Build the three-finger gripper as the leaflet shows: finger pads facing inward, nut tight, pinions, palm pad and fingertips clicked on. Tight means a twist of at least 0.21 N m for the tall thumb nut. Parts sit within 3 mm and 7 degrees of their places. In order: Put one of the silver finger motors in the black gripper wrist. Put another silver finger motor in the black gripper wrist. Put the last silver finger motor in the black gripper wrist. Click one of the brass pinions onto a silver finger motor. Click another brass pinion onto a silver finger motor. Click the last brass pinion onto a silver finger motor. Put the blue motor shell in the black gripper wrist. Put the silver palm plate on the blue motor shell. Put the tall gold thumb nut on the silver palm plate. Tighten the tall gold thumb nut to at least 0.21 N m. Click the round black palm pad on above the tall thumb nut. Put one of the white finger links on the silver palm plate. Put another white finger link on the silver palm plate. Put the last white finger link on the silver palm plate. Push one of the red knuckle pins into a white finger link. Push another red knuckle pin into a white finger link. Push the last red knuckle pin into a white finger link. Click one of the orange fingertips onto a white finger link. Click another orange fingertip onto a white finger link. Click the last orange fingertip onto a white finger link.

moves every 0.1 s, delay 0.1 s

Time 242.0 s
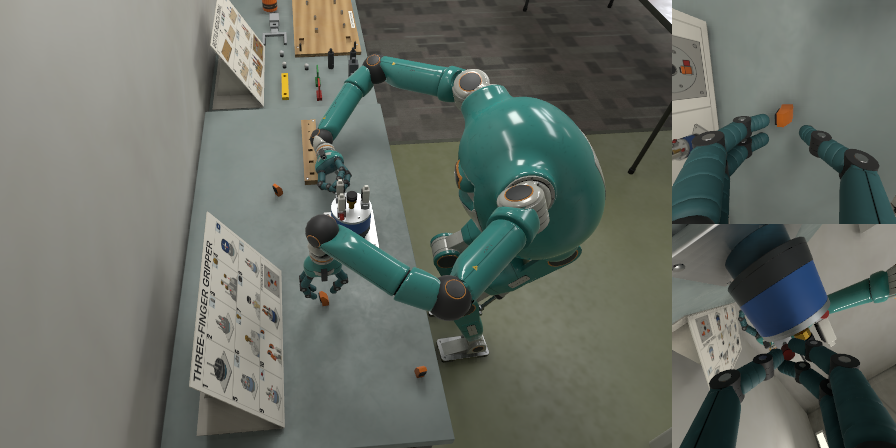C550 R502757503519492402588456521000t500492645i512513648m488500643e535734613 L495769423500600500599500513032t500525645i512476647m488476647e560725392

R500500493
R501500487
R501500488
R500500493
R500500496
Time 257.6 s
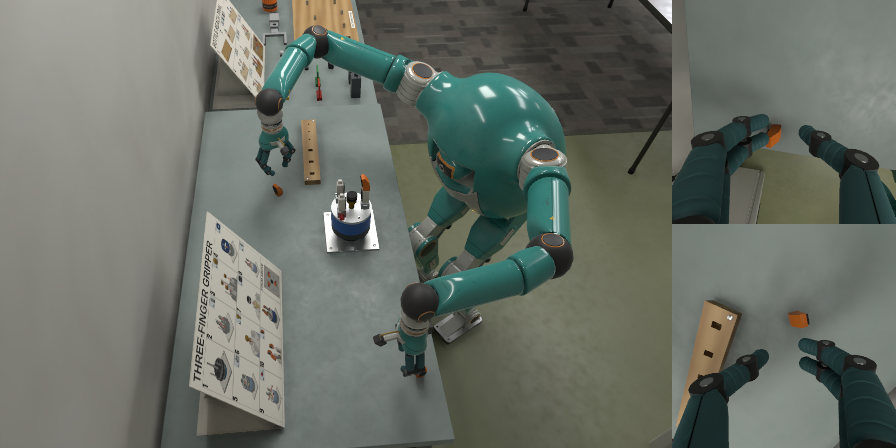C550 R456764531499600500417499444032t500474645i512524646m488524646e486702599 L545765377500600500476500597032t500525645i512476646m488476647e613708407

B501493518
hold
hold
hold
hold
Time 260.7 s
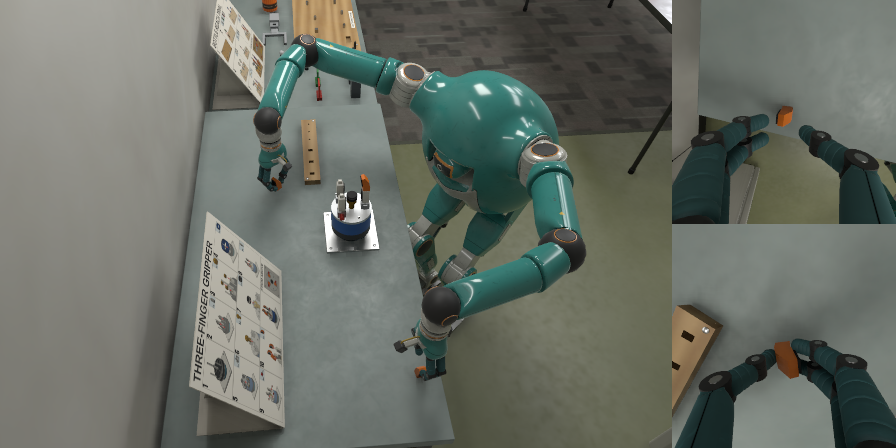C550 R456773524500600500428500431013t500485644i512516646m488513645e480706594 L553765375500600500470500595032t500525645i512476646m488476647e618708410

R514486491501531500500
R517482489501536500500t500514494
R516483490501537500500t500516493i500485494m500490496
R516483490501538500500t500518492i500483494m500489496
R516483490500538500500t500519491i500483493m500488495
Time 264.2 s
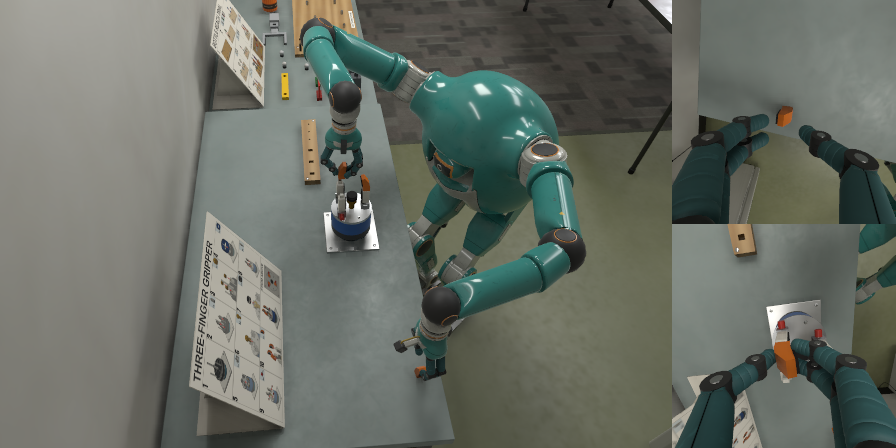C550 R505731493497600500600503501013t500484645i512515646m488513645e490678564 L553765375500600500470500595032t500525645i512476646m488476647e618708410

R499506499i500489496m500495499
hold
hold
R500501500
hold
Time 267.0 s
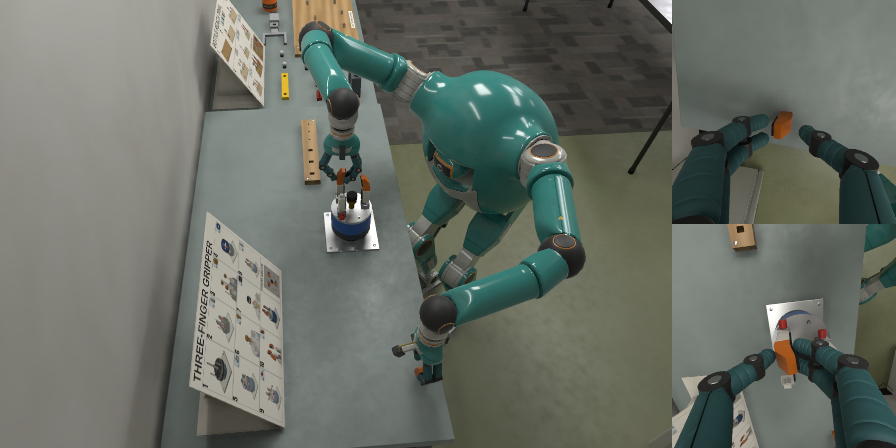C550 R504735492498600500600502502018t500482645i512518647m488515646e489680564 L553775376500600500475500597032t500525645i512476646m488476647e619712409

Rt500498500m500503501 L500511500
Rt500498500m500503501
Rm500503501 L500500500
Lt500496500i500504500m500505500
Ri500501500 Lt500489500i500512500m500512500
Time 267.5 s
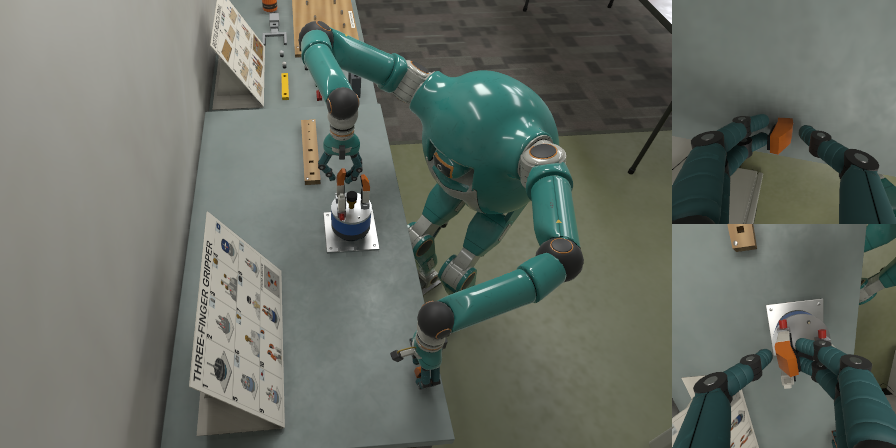C550 R504735492498600500600502502025t500478645i512521647m488520646e489680564 L553780376500600500475500597032t500525645i512476646m488476647e619715409

Rm500501500 Lt500494499i500504499m500505499
Lt500498500i500502500m500503500
Lt500499500i500501500m500502500
Lt500491497i500507498m500508497
Lt500488496i500509497m500510497
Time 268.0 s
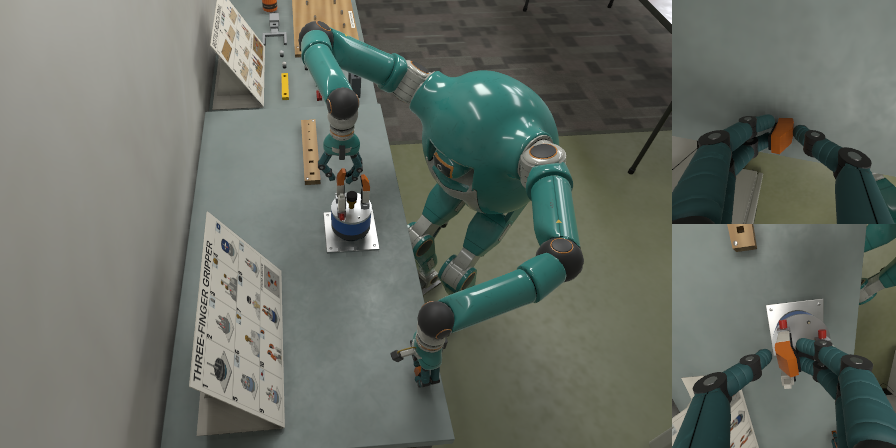C550 R504735492498600500600502502026t500478645i512521647m488521647e489680564 L553780376500600500475500597019t500519645i512482646m488482647e619715409

Lt500490496
R500498500 Lt500489496i500507498m500510497
R500486500 Lt500487495i500508498m500512496
R501474501 Lt500487494m500512495
R505471510 Li500508497m500513495
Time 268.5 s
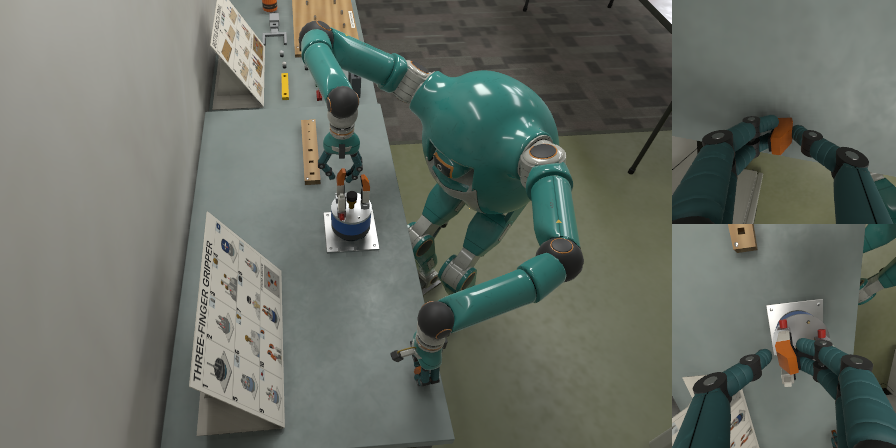C550 R504732492498600500600502502026t500478645i512521647m488521647e489679564 L553780376500600500475500597013t500516645i512486645m488484646e619715409

R510475521 Lt500487495i500508497m500512496
R516484534 Lt500488495
R521494544e496503535 Li500507498
R523498549
R523498550501500499500e497508538 L500499500m500511496
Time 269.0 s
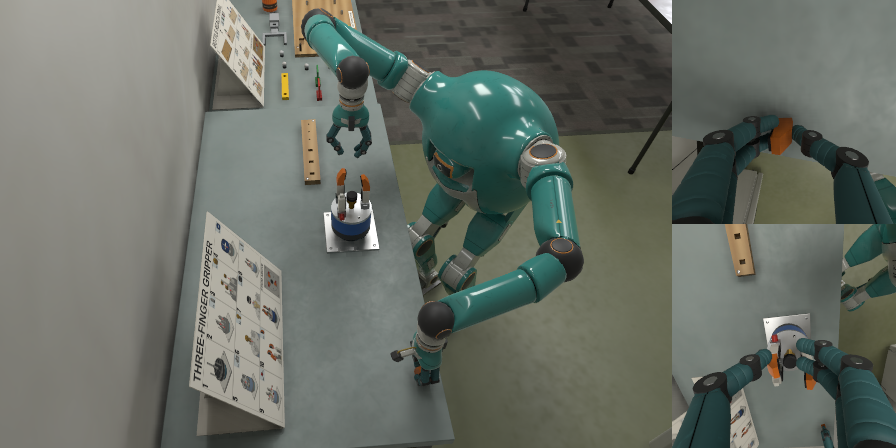C550 R510722503498600500600502502026t500478645i512521647m488521647e490676575 L553780376500600500475500597013t500516645i512486646m488484646e619715409

R524498549e498510535 L500495500
R524498549501500498500e499512533 L500491500t500489496
R524498549e501512534 L500486500
R522499546e503510531 L500483500
R513499528e502506518 L500488500i500506498
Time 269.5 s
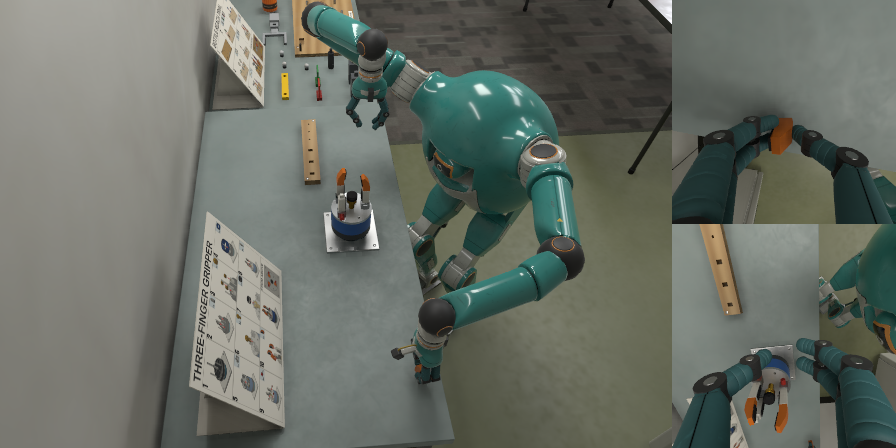C550 R524721532499600499600501503026t500478645i512521647m488521647e490682595 L553776376500600500475500597013t500516645i512486646m488484646e619713409

R504500509e500503505 Lt500489496
hold
hold
L492491518500493500500t500490496m500510497
L484482537500486500500i500505498
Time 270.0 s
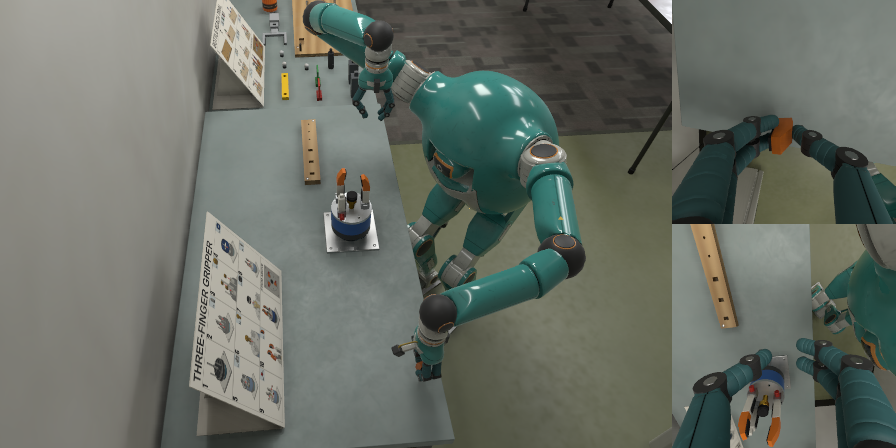C550 R528721539500600500600500502026t500478645i512521647m488521647e490683600 L553773376500600500475500597013t500516645i512486646m488484646e619712409

R500500501 L481479544500484500500
L482480543501484500500
L481480543501484500500e489487505
L481480544500484500500e487484507
L481480544500484500500
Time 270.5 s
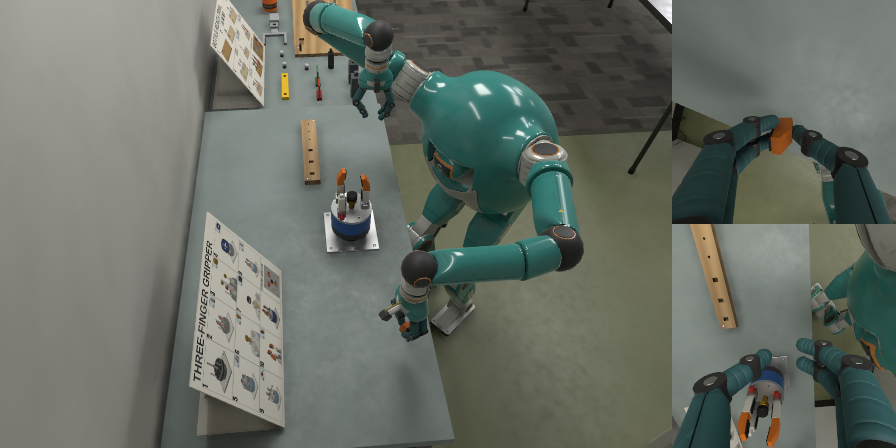C550 R528721540500600500600500502026t500478645i512521647m488521647e490683600 L543762398500600500448499586013t500516645i512486646m488484647e616706411

L482481543501484500500
L481479543501484501500
L481480543501483500500
L481480543501483500500
L481480543500484501500
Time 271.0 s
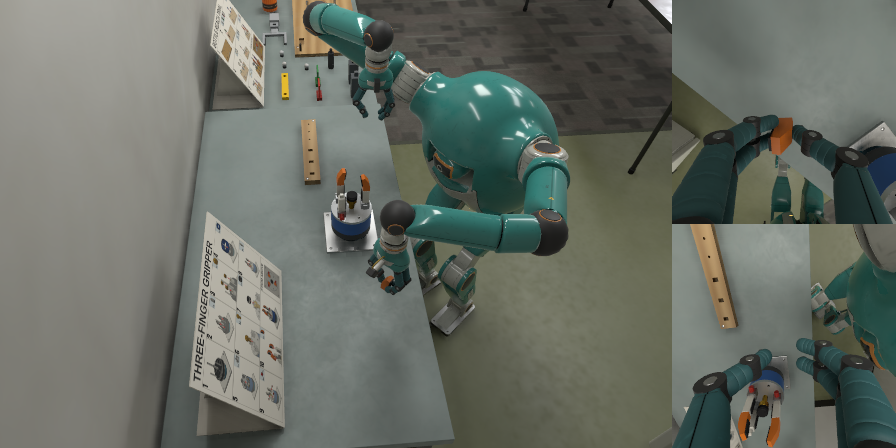C550 R528721540500600500600500502026t500478645i512521647m488521647e490684600 L532752422499600501425499566013t500516645i512486646m488484647e606699416

L482480543500484501500
L482480543501484500500e476483519
L481480543501484500500
L480480543500484500500
L481481543500484500500
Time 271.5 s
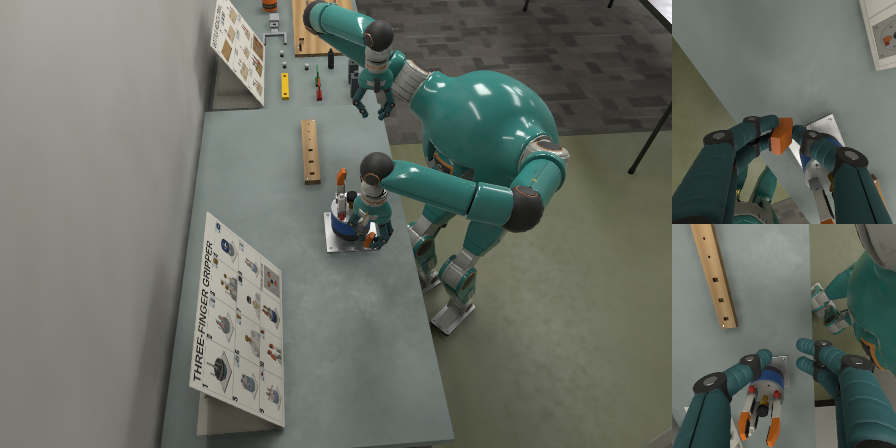C550 R528721540500600500600500502026t500478645i512521647m488521647e490683600 L522740445498600501409498541013t500516645i512486646m488484647e594691425

L481480543500484501500
L481480543500483501500
L482482542500484501500
L483489540500485501500
L485497535500487501500
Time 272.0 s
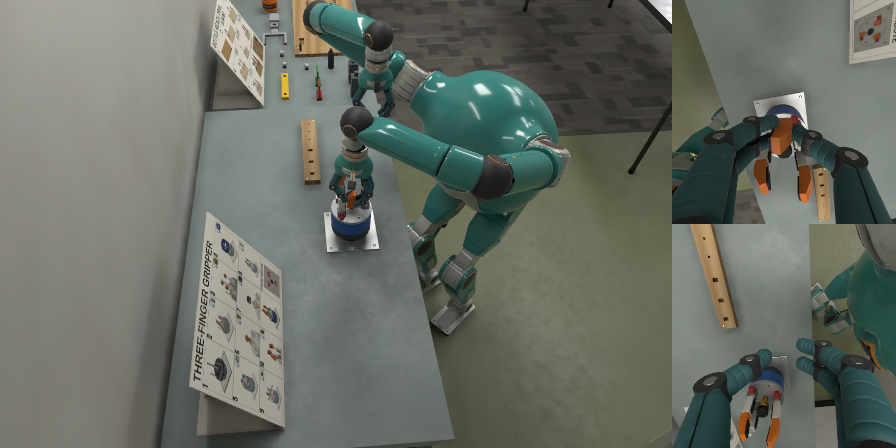C550 R528721540500600500600500502026t500478645i512521647m488521647e490683600 L512731467497600500401497514013t500516645i512486646m488484647e580684441

L490501521500492500500
hold
hold
hold
hold
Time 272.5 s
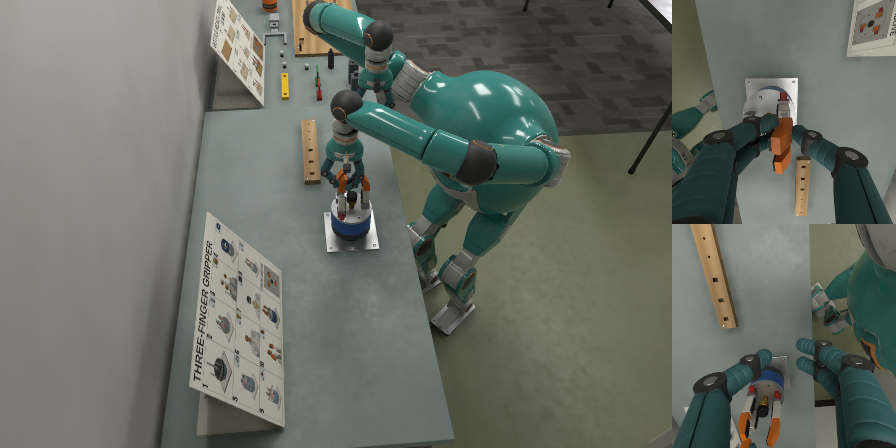C550 R528721540500600500600500502026t500478645i512521647m488521647e490683600 L507729478497600499400497498013t500516645i512486646m488484647e575683448

hold
L500506499500502500500
L500511498500503500500
L500511498
L500508499
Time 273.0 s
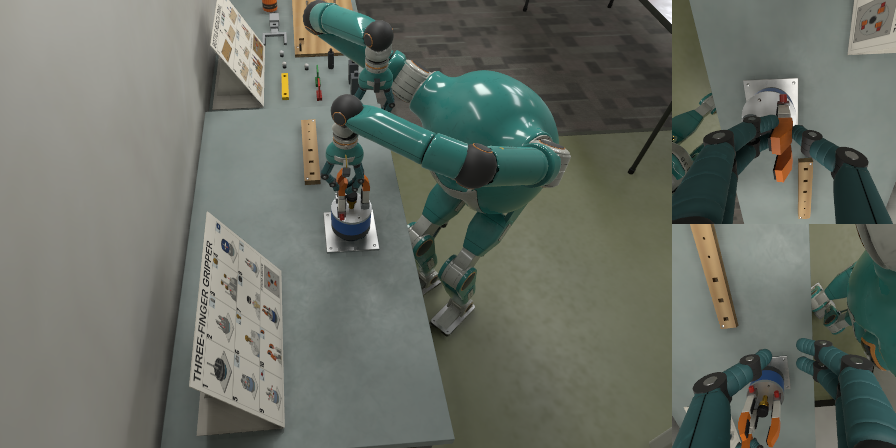C550 R528721540500600500600500502026t500478645i512521647m488521647e490683600 L507732478497600500400497501013t500516645i512486646m488484647e575684447

L500504500
hold
Lt500489496i500506498m500511496
Lt500488495i500507497m500512495
L500502500t500486494i500508497m500513495
L500506500
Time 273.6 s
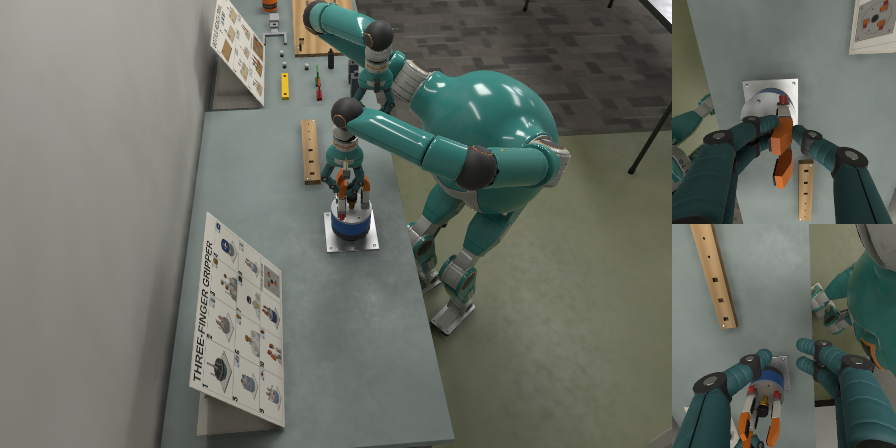C550 R528721540500600500600500502026t500478645i512521647m488521647e490683600 L507733478497600500400497501013t500516645i512487645m488485646e575685447

L500510500t500487495i500507498m500512496
L500511499t500486494i500509497m500514495
L500511499
Le501500499
Lt500486494
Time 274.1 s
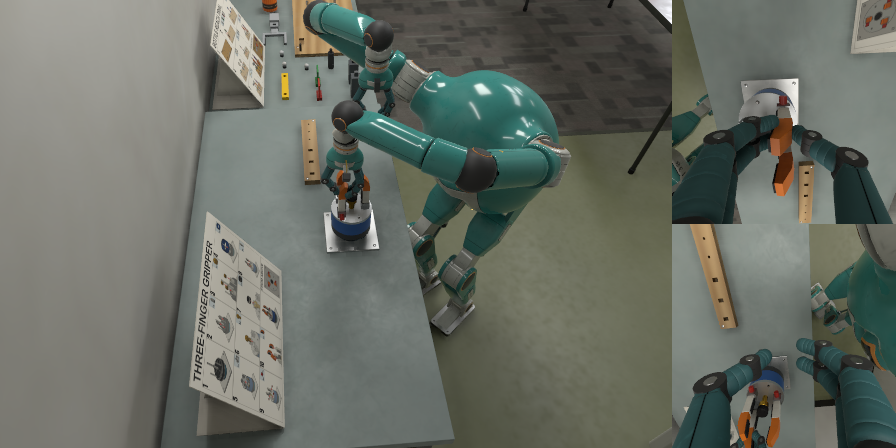C550 R528721540500600500600500502026t500478645i512521647m488521647e490683600 L507736478496600500400496501012t500515644i512487645m488485646e575686446

hold
hold
L500504499
L500501500
L500499500
L500497500
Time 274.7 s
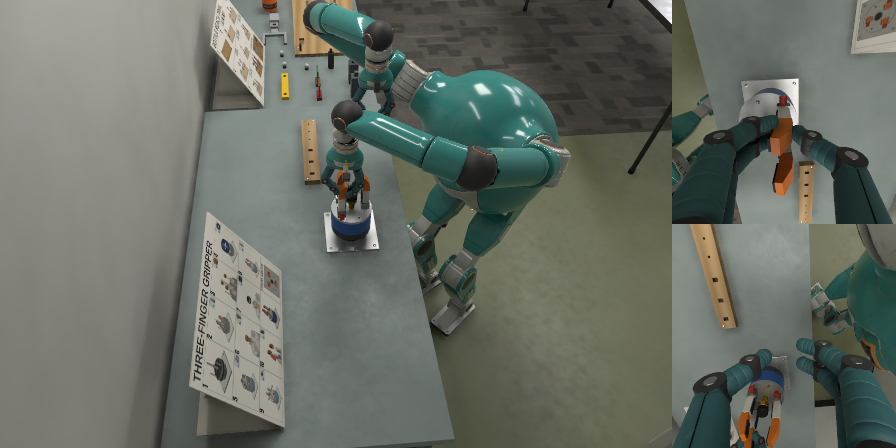C550 R528721540500600500600500502026t500478645i512521647m488521647e490683600 L507735478497600500400497501012t500515644i512487646m488485647e575685446

L500496500t500487495i500508497m500513495
Lt500490496i500505498m500511496
L500498500t500488495i500507497m500512495
Lt500487495i500508497m500513495
Lt500489496i500506498m500510496
Lt500496499i500502499m500503499
Lt500501500i500499500m500499500
Lt500502500i500498500m500498500
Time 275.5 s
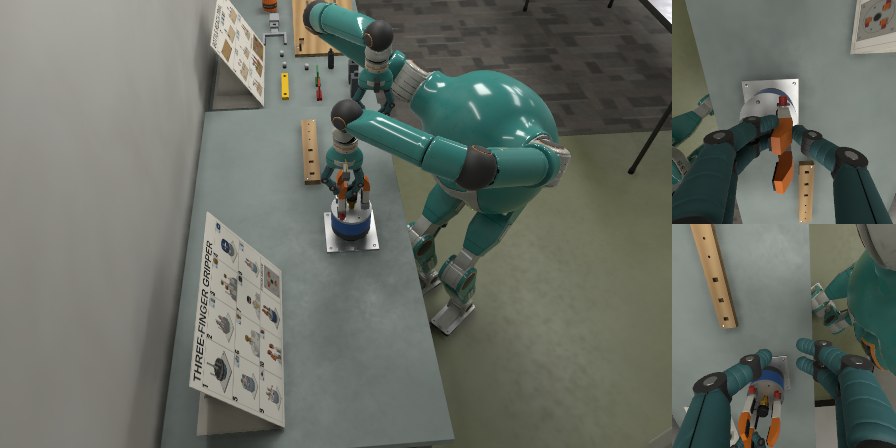C550 R528721540500600500600500502026t500478645i512521647m488521647e490683600 L507735478497600500400497501014t500516645i512486646m488484647e575685447

Lt500503500i500497500m500497500
Lt500503500i500496500m500497500
Lm500497500
Lt500502500i500497500
Lt500502500i500497501
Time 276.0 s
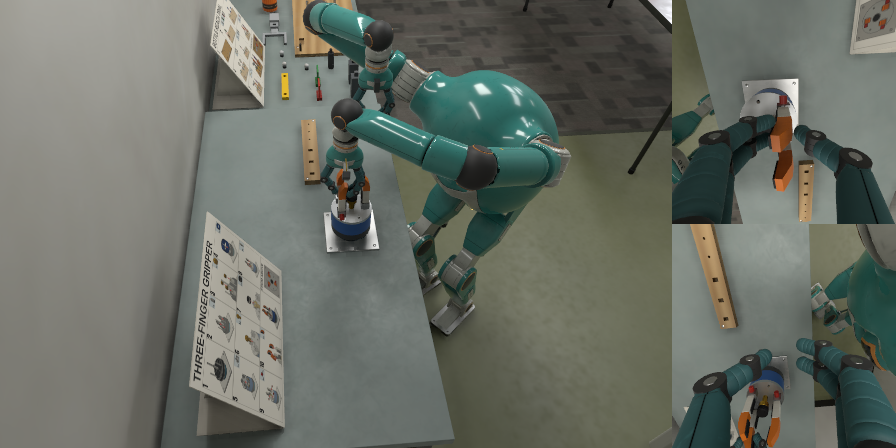C550 R528721540500600500600500502026t500478645i512521647m488521647e490683600 L507734478497600500400497501021t500520645i512482646m488481647e575685447

hold
L500498500
L500488500i500499500
L501477500t500504500i500496500m500496500
L504473497t500512500i500488500m500488500
L508474493t500516500i500484500m500484500
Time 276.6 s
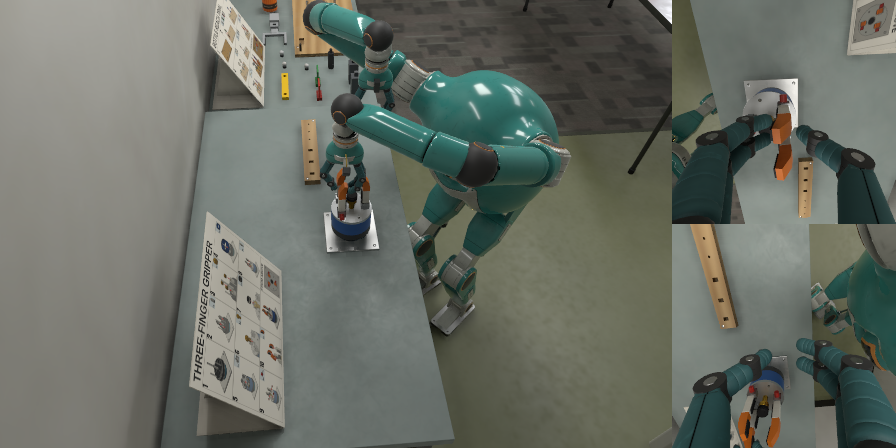C550 R528721540500600500600500502026t500478645i512521647m488521647e490683600 L507729478497600500400497501027t500523645i512478647m488478647e575683448

L519483483
L530494474500500499500t500507500
L535500469
L535500469501500498500
L535500470e534498474
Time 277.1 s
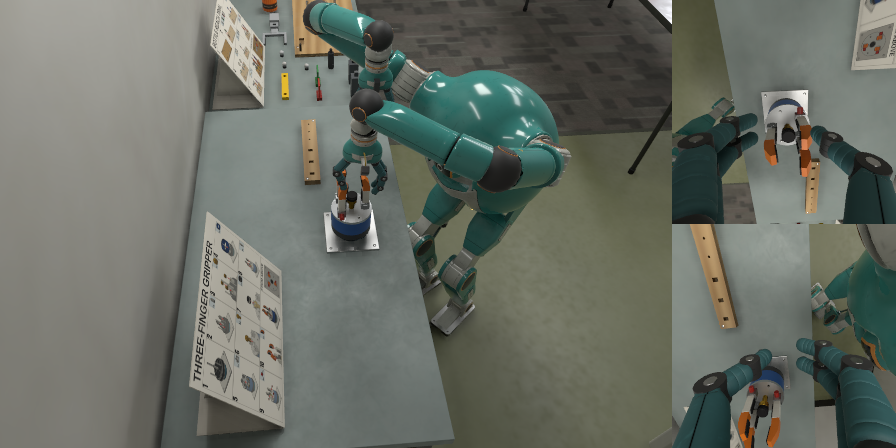C550 R528721540500600500600500502026t500478645i512521647m488521647e490683600 L519722468497600500400497501058t500539646i512463647m488463647e586679438

L533500473500500498500e532499478
L521500483
hold
hold
hold
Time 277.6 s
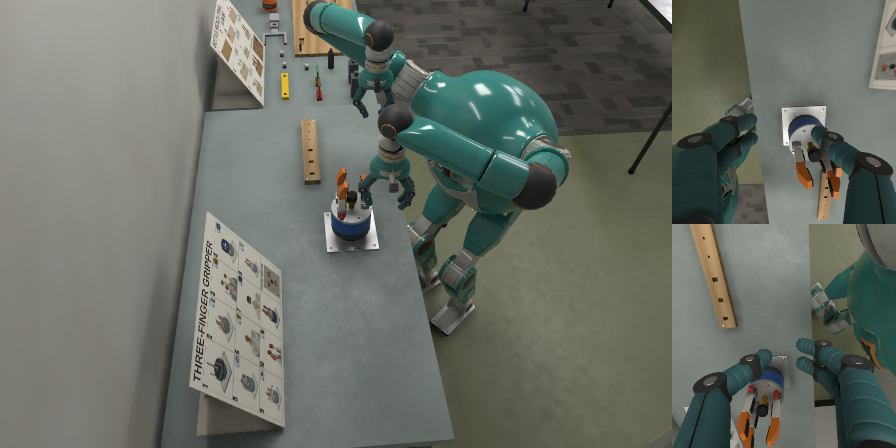C550 R528721540500600500600500502026t500478645i512521647m488521647e490683600 L532722457499600500400499501059t500539646i512463647m488463647e599680428

hold
hold
L500500500
hold
hold
